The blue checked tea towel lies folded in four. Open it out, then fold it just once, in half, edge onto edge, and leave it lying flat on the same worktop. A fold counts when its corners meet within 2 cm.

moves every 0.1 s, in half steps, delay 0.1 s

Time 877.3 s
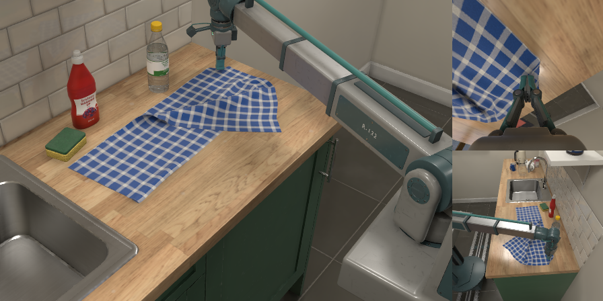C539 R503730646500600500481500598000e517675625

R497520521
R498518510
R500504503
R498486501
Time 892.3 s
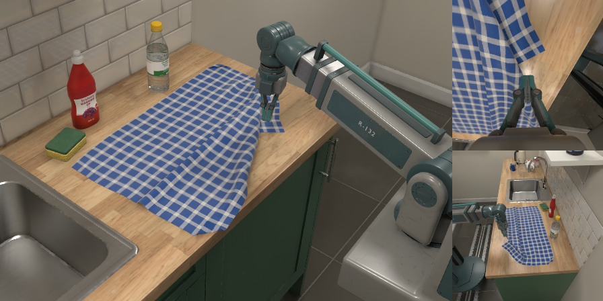C539 R538719564500600500591500458000e553666544

R550520541500540500500
hold
R511504509
R503502503502502499500
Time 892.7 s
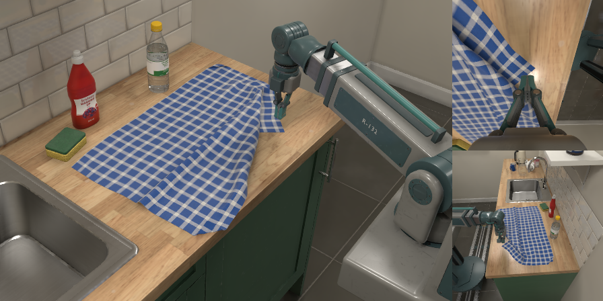C539 R546722570499600500580500440000e560669550

hold
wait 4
R499500498
hold
hold
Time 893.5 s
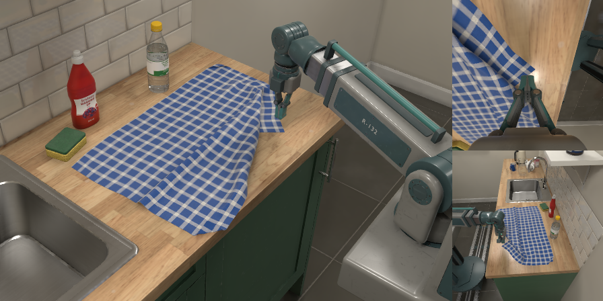C539 R546722570500600500580500439000e560669550

R500516500500502500500
R500534500500506500500
R501548502
R501554502500506500500
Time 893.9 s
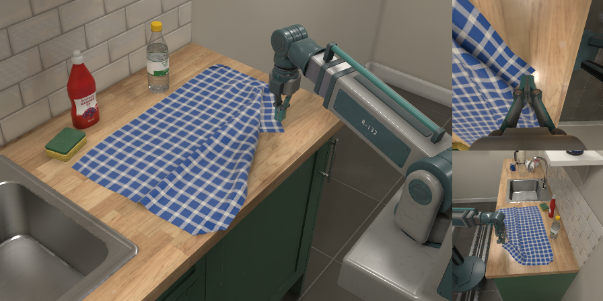C539 R546725570500600500579500438000e560671550

R500548503
R500540500
R500526500
hold
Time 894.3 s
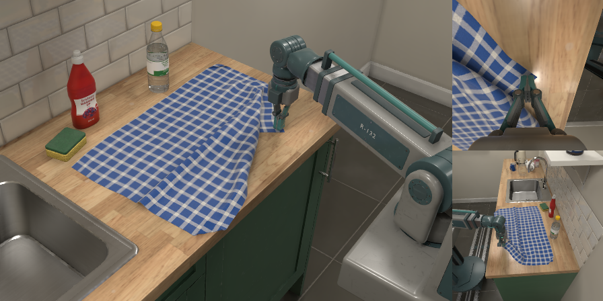C539 R546732571500600500577500437000e561677551

hold
hold
R521502506500492500500
R543502510500482500500
R574502518500470500500
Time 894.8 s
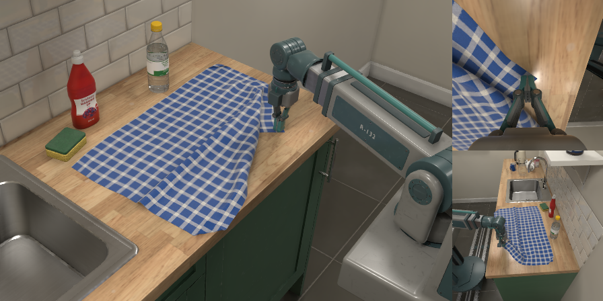C539 R546733571500600500578500437000e561678550

R595502523500460500500
R610502528500452500500
R617502533502448499500
R617502539502446499500
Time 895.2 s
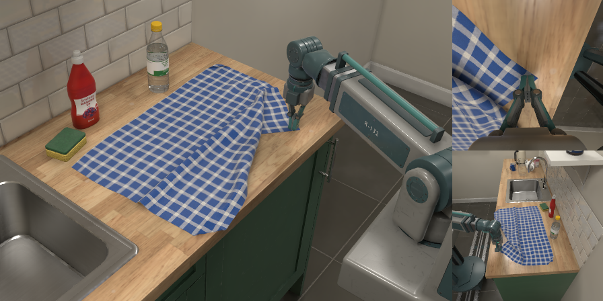C539 R558733574499600500588501452000e571678552

R609502545502446499500
R597502553500444497500
R587502562500444497500
R576502569500444497500
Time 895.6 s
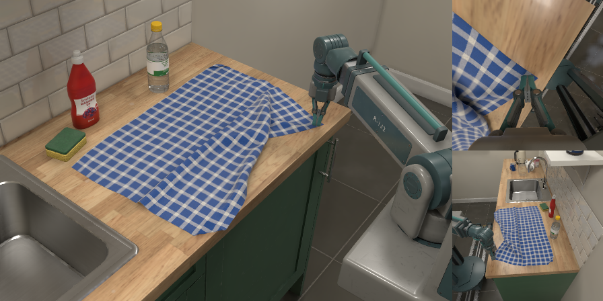C539 R575733580499600500598501479000e585678557

R569502572502446499500
R559502568502450499500
R550502560502458499500
R534502542502470499500
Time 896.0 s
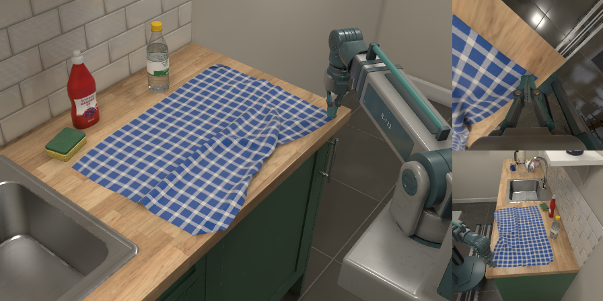C539 R586733591499600500600501507000e593678566

hold
hold
hold
hold
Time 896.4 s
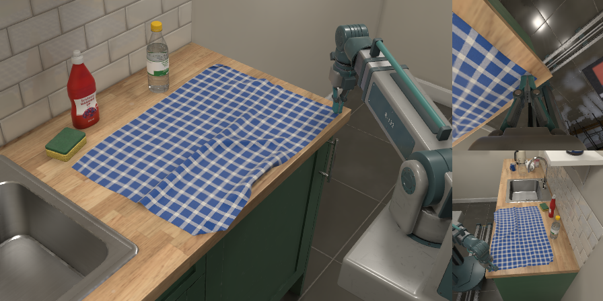C539 R590733596499600500598500520000e596678571

hold
hold
hold
R496474498500498500500
R486446491500494500510
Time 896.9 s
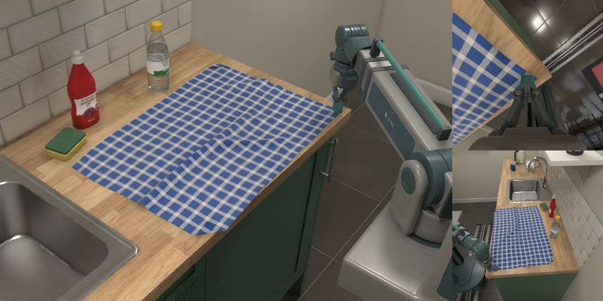C539 R590733596500600501598500520000e596678571

R465424475500486500507
R442418455500478500508
R419430441500470500500
R403444429500464500500
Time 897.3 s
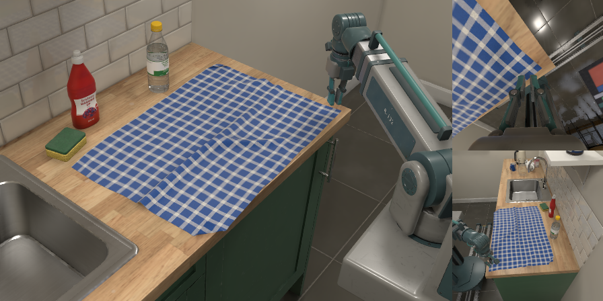C539 R584722592500600501596500527005e593671569

R392462422500460500506
R388476418497460500508
R386488416498458501500
R388494415498458501503
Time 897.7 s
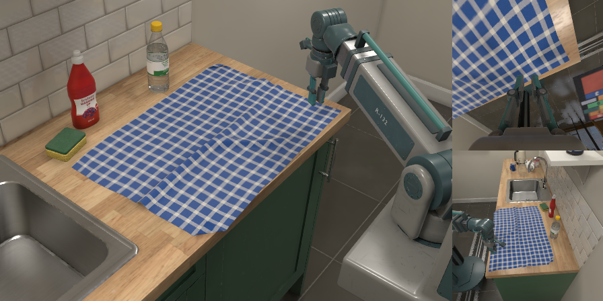C539 R568716580500600501588500547014e580665559

R390498411500458500500
R391500407500458500504
R393500405500458500500
R396500403498456501503
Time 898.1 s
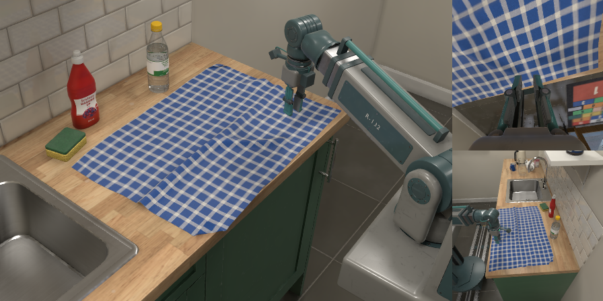C539 R551716566500600501576499565022e567664547

R397500401498456501500
R400500399498458501504
R405500395498458501500
R408500392498458501503
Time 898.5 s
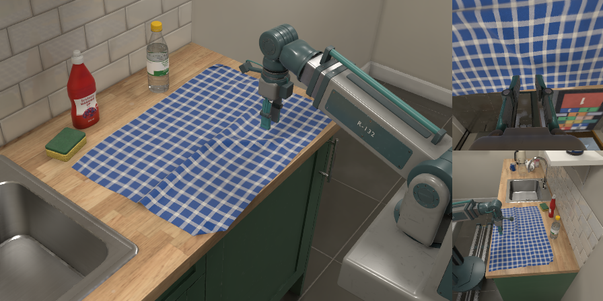C539 R535716551500600501559499581029e554664535

R414502387498456501500
R417502384498456501503
R421502380498458501500
R427500378498458501504
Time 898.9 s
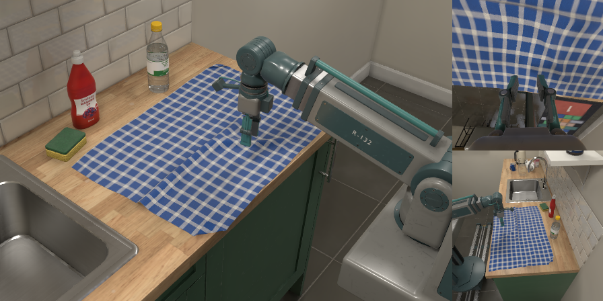C539 R522716533500600501538499592036e544664521

R433500375500458500500
R436500373500458500503
R442502370498458501500
R446502369498456501504
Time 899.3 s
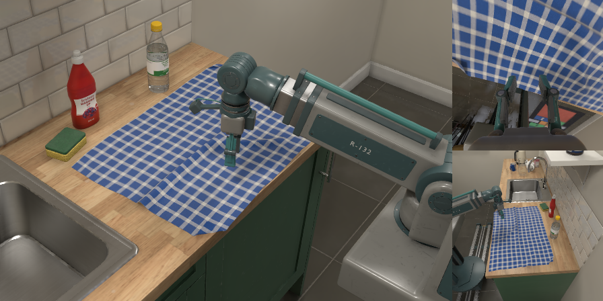C539 R511716514500600501517499599043e535664506

R452506367498456501500
R458510367498458501500
R462518369497460500503
R467524375499462498505
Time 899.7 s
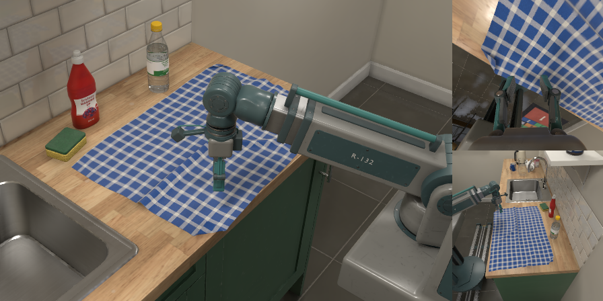C539 R504717493500600501494499600049e529665490

R472526389499466498500
R478524408498472501500
R486518438498480501500
hold
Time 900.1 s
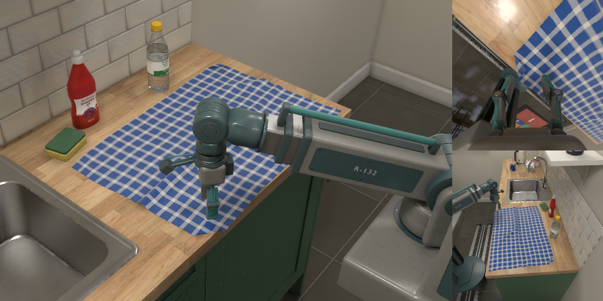C539 R500721476500600501476499597052e525668475

hold
hold
hold
R500516500500502500497
R500534497500504500496
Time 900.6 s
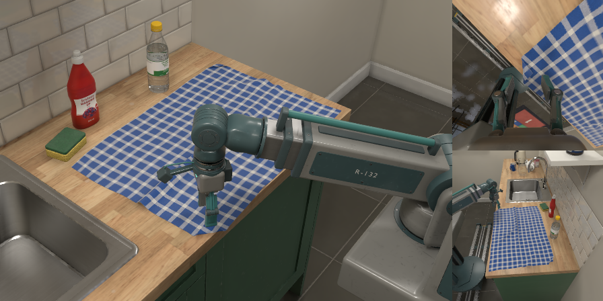C539 R499722473500600500473500596052e524669472

R500550497
R500554497
R502550499
R502540499500502500489
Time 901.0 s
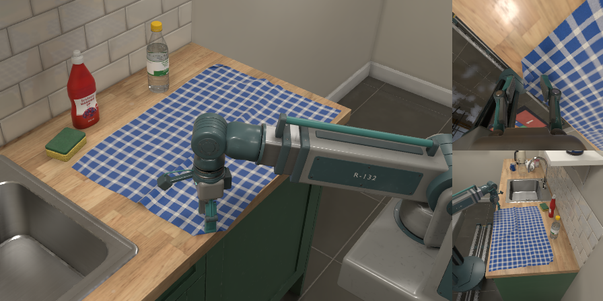C539 R499728473500600500474500597048e524674472

R502526496
R500512494500500500482
R502504493
R502498490500500500481
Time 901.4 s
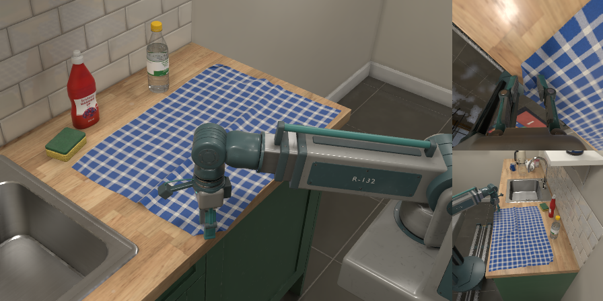C539 R499733473500600500475500597032e524678472

R504498489
R502500487500500500480
R504502489
R504502489
